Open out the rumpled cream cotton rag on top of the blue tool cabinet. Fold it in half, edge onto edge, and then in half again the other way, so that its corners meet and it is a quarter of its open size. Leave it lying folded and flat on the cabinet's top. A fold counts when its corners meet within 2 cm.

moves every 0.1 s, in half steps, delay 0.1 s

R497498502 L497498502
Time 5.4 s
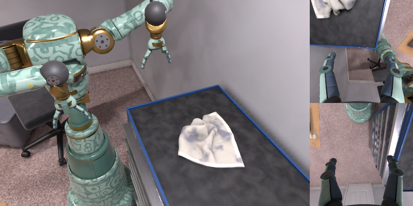C541 R436624370500600500594500535083t500451596i500549597e373589366 L499605421500600500406500465083t500550596i500451597e503575483

R497504502e500520497 L497504502
R497520502e508552494 L497518502e504526495
R498536501e510578493 L498534501e507546493
R497544500e511584495 L498546501e508556494
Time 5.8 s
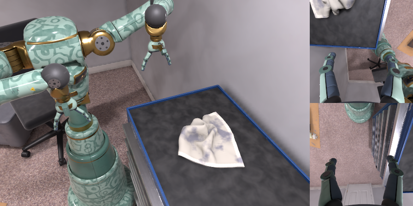C541 R436628371500600500594500535083t500450596i500549597e374599365 L500610421500600500406500465083t500550596i500451597e504580483

R497548500e509582496 L497548502e508556494
R497546502e509574496 L495544504e506552495
R495534504e510564497 L495534504e504544495
R497516502e512550499 L497518502e501530494
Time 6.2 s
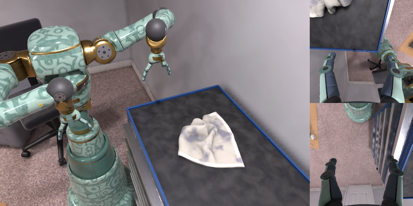C541 R435639370500600500594500535083t500450596i500549597e376615364 L499620421500600500406500465083t500550596i500451597e505592482

Re510526500
hold
hold
hold
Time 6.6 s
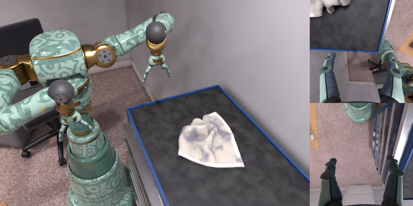C541 R436638370500600500594500535083t500450596i500549597e377618364 L499620421500600500406500465083t500550596i500451597e505594482

R497500502 L500502503t500499500i500501500
L520516503t500490500i500512500e502510503
L542532504500498500500t500488500e507524503
L562548504t500489500i500511500
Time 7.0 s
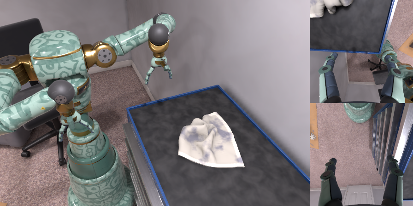C541 R435639371500600500594500535083t500450596i500549597e377618364 L504624421500600500406500465071t500542597i500460597e506597483

L575558505499498498500t500492499i500510499
L581562503499496498500t500494500i500511500
L581562503t500495500i500511500
L581562506502498499500t500495500i500511500
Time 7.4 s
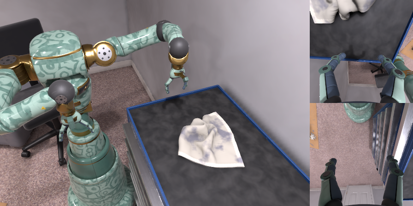C541 R436638371500600500594500535083t500450596i500549597e377618364 L525639422500600500407500463049t500532597i500473597e508604483

L580562504502498499500t500494500i500505500
L581562503499496498500t500493500i500505500
L582562504t500492500i500502500
L582562504t500494499i500515496
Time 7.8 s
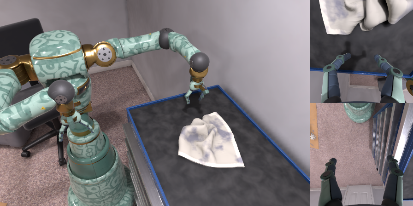C541 R436639370500600500594500535083t500450596i500549597e377618364 L541651422500600500408500461036t500525597i500478597e510614478

L577560504500498500500t500497500i500501500
L561550503t500499500
L544536503502498499500
L522518504
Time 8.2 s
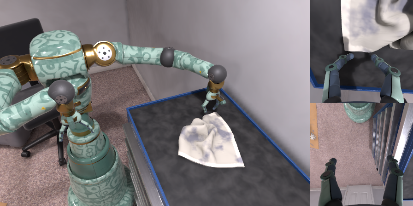C541 R436639370500600500594500535083t500450596i500549597e377618364 L557663422500600500409500459031t500522596i500480597e511628467

L505504504
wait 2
L496498501
hold
L497500502
L497504502
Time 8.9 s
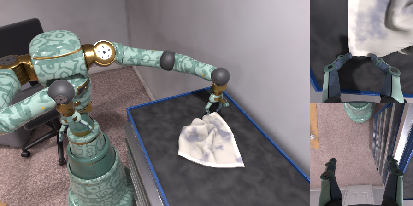C541 R436639370500600500594500535083t500450596i500549597e377618364 L557664422500600500409500459032t500522596i500479597e511629466

L497508502
L496510501
L496510501
L496508501
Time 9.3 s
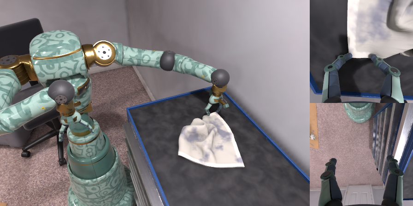C541 R436639371500600500594500535083t500450596i500549597e377618364 L557666422500600500409500459032t500522596i500479597e511630466

L497508502
L497510502
L495510504
L497498502
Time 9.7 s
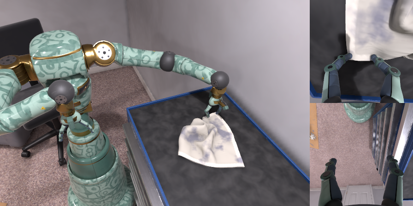C541 R435638371500600500594500535083t500450596i500549597e377618364 L557668422500600500409500459032t500521596i500479597e511630466

hold
hold
L494498502i500499500
hold
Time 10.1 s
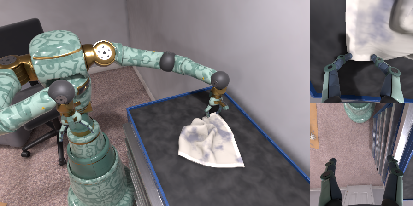C541 R436639371500600500594500535083t500450596i500549597e377618364 L557668422500600500409500459032t500522596i500479597e511630466

hold
L495502504498500501500
L495504504t500499500i500501500
Lt500486496i500520494
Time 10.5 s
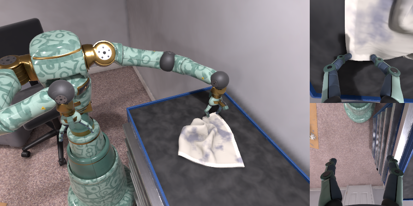C541 R435639370500600500594500535083t500450596i500549597e377618364 L557668422500600499409499459032t500521596i500479596e511630466

Lt500474489i500536481
Lt500468480i500541467
Lt500480489i500526482
Lt500484493i500521488
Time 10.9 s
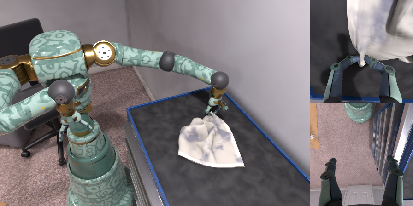C541 R436639371500600500594500535083t500450596i500549597e377618364 L557668422499600500409499459002t500508593i500495592e511630466

Lt500489496i500515493
L497500502t500504502i500497503
Lt500495498i500509497
L496502501t500490495i500516492
Lt500487495i500518490
Lt500479487i500528478
Lt500475481i500532469
L497502502t500475480i500532467
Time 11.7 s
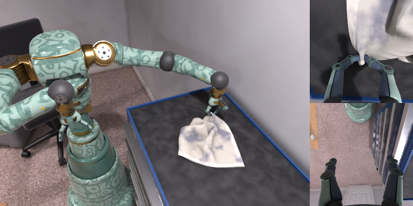C541 R436639370500600500594500535083t500450596i500549597e377618364 L557668422499600499409499459002t500507594i500495594e511630466

hold
L497502502
L494500502500498500500
L478482504500490500500
L462462505499480498500i500533468
L449460508499472498500
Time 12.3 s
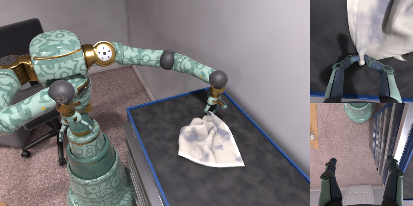C541 R436639370499600500594500535083t500450596i500549597e377618364 L553665423500600499412499452002t500507594i500495594e511627471

L443470507500468500500
L440484502500466500500
L436494497500466500500
L435498495500466500500
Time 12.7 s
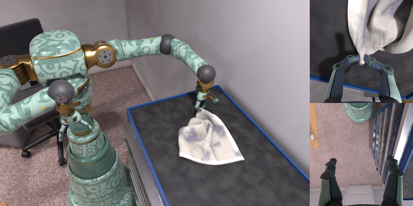C541 R436639371500600500594500535083t500450596i500549597e377618364 L541661422500600500426500432001t500507594i500495594e510612478

L437498491500464500500
L441498486500464500500
L441498484500464500500
L441498481500464500500
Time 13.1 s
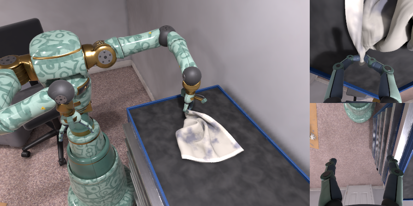C541 R436639370500600500594500535083t500450596i500549597e377618364 L526661418500600500450500414001t500507594i500496594e509607479

L443498480498464501500
L445498478498464501500
L444498477500464500500
L446500477502464499500
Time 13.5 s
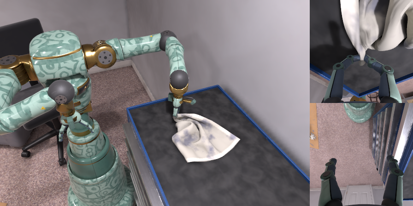C541 R436639371500600500594500535083t500450596i500549597e377618364 L515661413500600500474500403001t500507594i500496593e511617477

L446498477499464498500
L444498474499464498500e498562460
L446498473500466500500e499542458
L447504474500466500500e499526458
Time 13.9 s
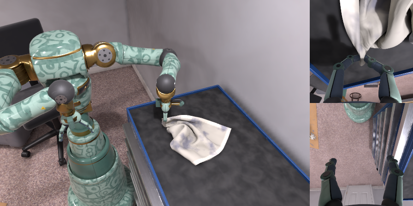C541 R436639370500600500594500535083t500450596i500549597e377618364 L503661407501600500500500400001t500507594i500496593e511631469

L450512475500466500500e499520461
L455524479500470500500e498520467
L463532483500476500500t500476481e496524474
L477522492t500481488i500526480
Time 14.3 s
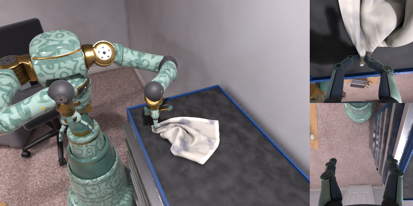C541 R436639370500600500594500535083t500450596i500549597e377619364 L495667402501600500520500402000t500507594i500496593e510635462

L492506499500496500500t500495498i500508496
Lt500506502i500491503
Lt500508502i500489503
Lt500508502i500488503
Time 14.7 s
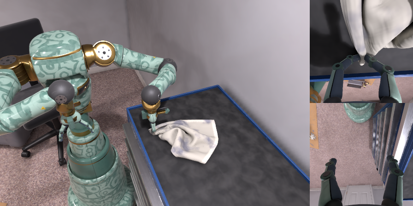C541 R436639371500600500594500535083t500450596i500549597e377618364 L495667402501600500521500402010t500512595i500491596e510636462

Li500493501
Lt500501501i500498501
Lt500503500i500497500
Lt500502500
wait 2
Lt500504500i500496500
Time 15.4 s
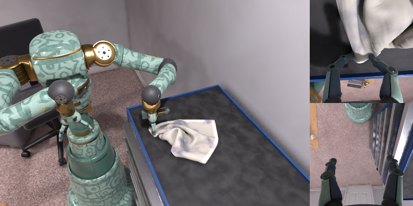C541 R436639371500600500594500535083t500450596i500549597e377619364 L495667402500600500521500402025t500518596i500482597e510636462

hold
Lt500503500
hold
L497492502
L497468502
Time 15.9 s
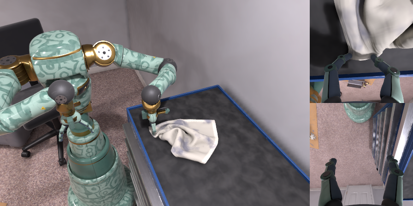C541 R436639371500600500594500535083t500450596i500549597e377619364 L495667402500600500521500402032t500522596i500479597e510636462

L502444503e507474493
L529440516
L558448532
L575466542500498500500
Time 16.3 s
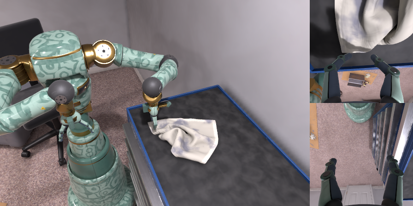C541 R435639370500600500594500535083t500450596i500549597e377618364 L499656404501600500521500402032t500522596i500479597e512628466

L586482547
L590490549
L590490549500498500500
L590490549
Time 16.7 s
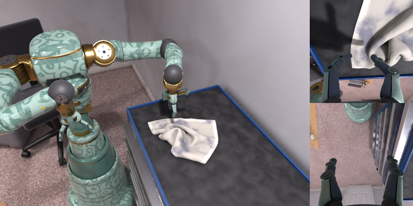C541 R436639371500600500594500535083t500450596i500549597e377618364 L521652415500600500523500403032t500522596i500479597e511615478

L590490549
L590492549499498498500
L588492547
L588490547
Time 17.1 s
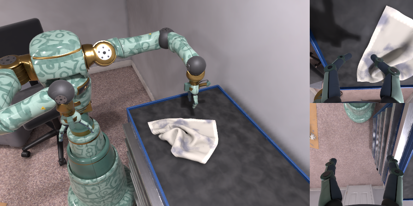C541 R436639371500600500594500535083t500450596i500549597e377618364 L542651426500600499524499403032t500522596i500479597e509610481

L585490545502498499500
L566492536
L544494527
L521496515500500500500
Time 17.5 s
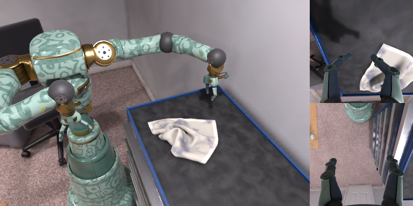C541 R436639370500600500594500535083t500450596i500549597e377618364 L556649433501600500525500403032t500522596i500479597e511616476

L502498506
hold
hold
hold
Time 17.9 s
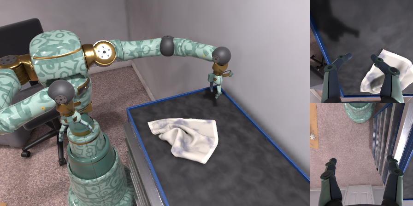C541 R436639371500600500594500535083t500450596i500549597e377618364 L558649434500600500525500403032t500522596i500479597e511617476

hold
L495498504
L491498504
hold
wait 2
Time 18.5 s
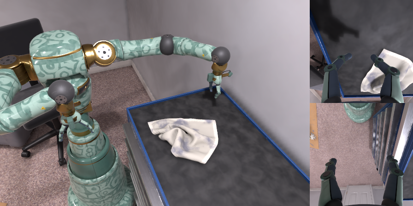C541 R436639371500600500594500535083t500450596i500549597e377618364 L557649434500600500525500403032t500522596i500479597e511616477

R519506513506518495500t500505500i500492500e514492502 L497498492500504500500
R543512528514538492500t500512500i500488500e525482504 L494498482500506500500
R557516535520550490500t500512500i500489500e532488506 L494500475500508500500
R563518539522556489500t500510499i500490499e539504509 L494500472500510500500
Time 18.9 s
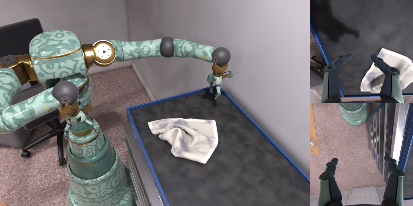C541 R442641374504600507598495517071t500458597i500540597e381616365 L557649431500600500522500402032t500522596i500479597e512620473

R564522540521558488500t500507500i500489500 L493500470500512500500
R564522540521558488500t500505500i500489500 L493502470500512500500
R564520540521558488500t500505500i500488500 L493500470500510500500
R562520541523558488500t500505500i500495500 L492500471500510500500
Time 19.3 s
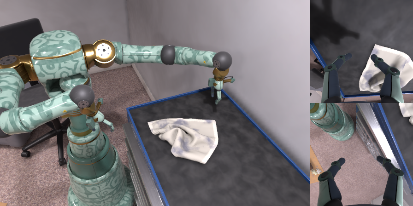C541 R457645383518597518595488472050t500467597i500528597e390621367 L557650424500600500513500401032t500522596i500479597e512624465

R562520541523558488500t500507500i500495500 L492500471499510498500
R565520542521558488500t500508500 L494502472499510498500
R566520543521558488500t500499500i500494499 L496506471500510500500
R566522543522556489500t500513497i500476492 L495510469500510500500
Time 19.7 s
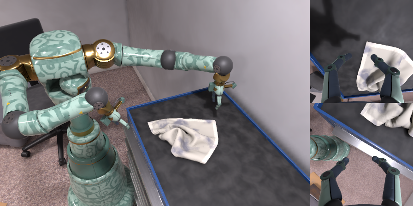C541 R472650392536591522573488432036t500475597i500522597e398627371 L556651417500600500506500400032t500522596i500479597e512626459

R573526546522556489500t500507499i500491498 L493516466500510500500
R578526550521556488500t500519494i500481492e554518540 L491522464500510500500
R566524543517548490500t500496501i500513503 L493522470500510500500
R549518534513534493500 L494516477500506500500
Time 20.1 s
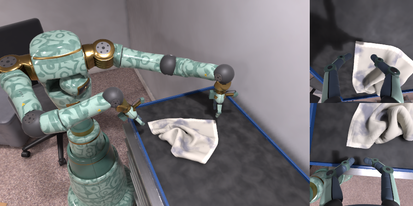C541 R489656402551584518538497408006t500488594i500505592e408631379 L556655409500600500498500400032t500522596i500479597e511628452

R524508520506518495500t500490503 L495508489
hold
R496498501500502500500
hold
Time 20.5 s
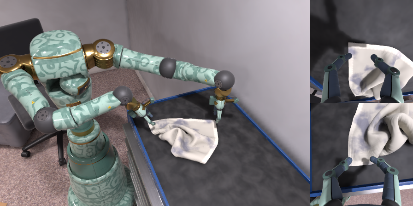C541 R494658405555582515526500404032t500478596i500521596e410632382 L556657407500600500496500400032t500522596i500479597e511628450

L496498501500502500500
hold
hold
hold
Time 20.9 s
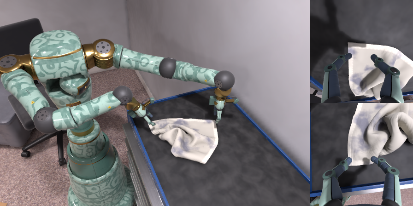C541 R494658405555582515526500403032t500478596i500521596e410632382 L556657407500600500495500400032t500522596i500479597e511628450

hold
L495498504
R494498502
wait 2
R497498502
hold
R497510502 L494510502
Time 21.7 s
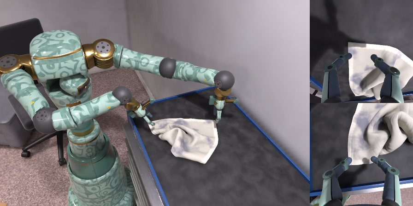C541 R494658405555582515526500403032t500478596i500521596e410632382 L556657407500600500495500400032t500522596i500479597e511628450

R496532505 L494532502
R496542505 L494542502499498498500
R497534502 L494536502
R497526502500500497500 L494526502
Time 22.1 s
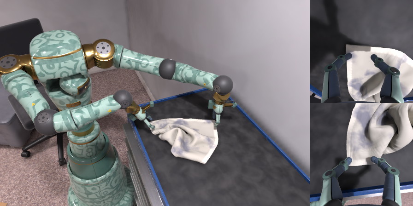C541 R494664406555582515526500403032t500478596i500521596e410637382 L555664407500600500496500400032t500522596i500479597e511631452

R497520502 L494520502
R498514501t500504499i500494499 L496514501t500496499i500506499
Rt500517495i500477492 Lt500484495i500523492
Rt500528486i500463478 Lt500472487i500537478
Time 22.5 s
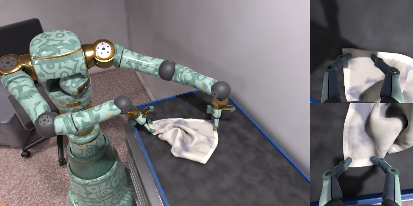C541 R494668406556581515526500403028t500480596i500519596e409639383 L555668407500600500496500400029t500520596i500481596e511632452

Rt500530482i500463471 Lt500471483i500537472
R497500502t500520488i500475482 Lt500479488i500525482
Rt500513495i500483492 L495498504t500486494i500517491
Rt500515492i500479488 Lt500484492i500520488
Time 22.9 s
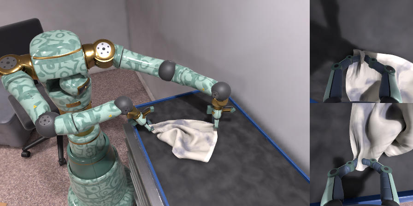C541 R494669406556581515526500403001t500493592i500505592e409639383 L555668407500600500496500400002t500508593i500495592e511632452

Rt500516492 Li500521487
Rt500523484i500471475 L497500502t500477483i500529475
R497502502t500525482i500470472 Lt500475481i500530472
Rt500525481i500469471 Li500531471
Lt500475481
L497502502
hold
R498488497499500498500 L495486504496496498500
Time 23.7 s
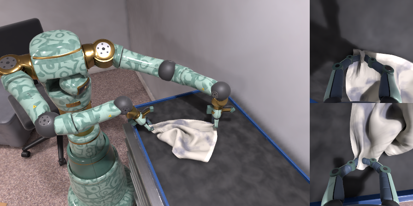C541 R494668406556581515526500403001t500493594i500505593e409639383 L555668407501600499497499400002t500508594i500495593e511632452

R497462490497502492500 L494462505486488495500
R495432484495504486500i500469470 L492434506476480490500
R494412477493504480500e487462475 L489412508469474485500
R493402473492504479500 L490400510467470485500
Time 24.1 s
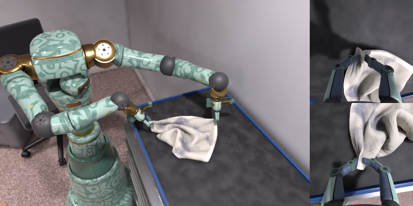C541 R494653401565575511523493403001t500493594i500505593e407634379 L554653408511598482512480403002t500508594i500496593e512628462

R494398472492504479500 L491400509465468486500t500474480
R498400470492506479500 L492402503464472484500
R499404464492508479500 L495404496465476483500
R503410456489508478500 L498410484468482484500
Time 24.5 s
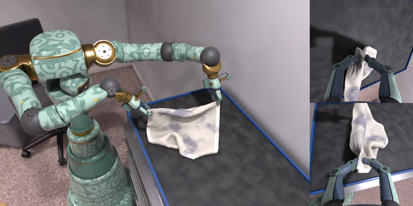C541 R494634395575566504518485403001t500493594i500505593e404626375 L554634407526589463525457413002t500508594i500496592e512619473

R507414448487512475500 L503414473471492481500
R509418441484514475500e498462494 L507418465473498480500
R511420440485514476500e496460495 L509420461473500480500
R513422439484514475500 L509422459474500477500
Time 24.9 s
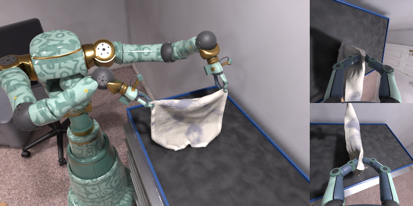C541 R498614380587548488503472404000t500494594i500505593e403618373 L556614398541573445519434427001t500509594i500496592e512621466

R515426435484514475500 L511426455474498477500
R517440431480516475500i500468469 L514442445475498476500
R519464427474520474500 L517462435478496474500
R522484425468522474500 L520484429482494471500
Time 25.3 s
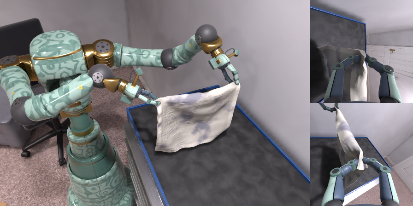C541 R502603366591531473487459410000t500494593i500505594e404615374 L560603387552556436509421439001t500509595i500497592e512622454

R526504420467524475500i500468468 L524504421483492470500
R525514425469522478500t500524481 L525514425486492471500t500473479
R520514439473518480500 L519512437490494475500
R511508460481514487500 L509508459493496483500
